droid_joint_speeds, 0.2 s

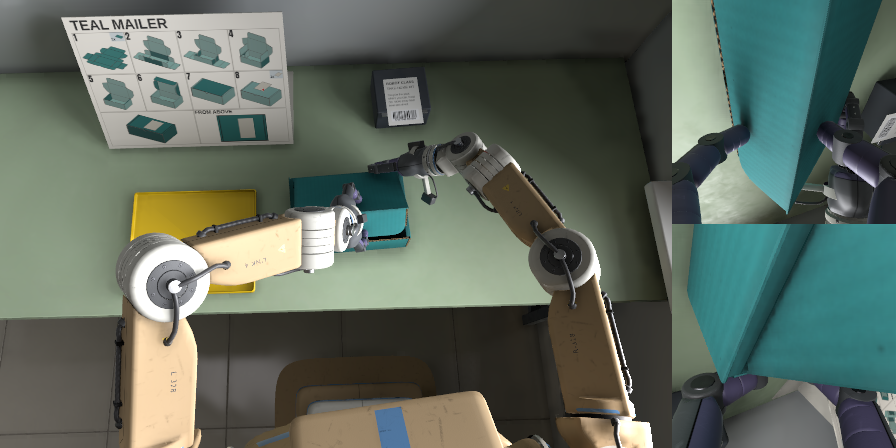R joints 88 6 -119 40 -21 36 41, 608 -44 884, 25 65 -71, -42 74 53, 0, tips 0 -8 145, 0 6 146. L joints 121 0 -121 94 -42 4 13, 471 0 964, 36 -28 -89, 93 15 33, 50, tips 0 33 145, 0 -34 146. Torso joints 476. Base. Camera 158 55 1930, 30 -1 -96, -4 -100 0

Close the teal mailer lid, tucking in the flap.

[0.00, 0.00, 0.00, 0.00, 0.00, 0.00, 0.00, 1.00, 0.000, 0.000, 0.000, 0.000, 0.000, 0.000, 0.00, -0.10, -0.03, 0.29, -0.09, -0.66, 0.29, 0.75, 0.000, -0.009, 0.001, 0.000, 0.008, -0.001, 0.000, 0.000, 0.000, 0.00]
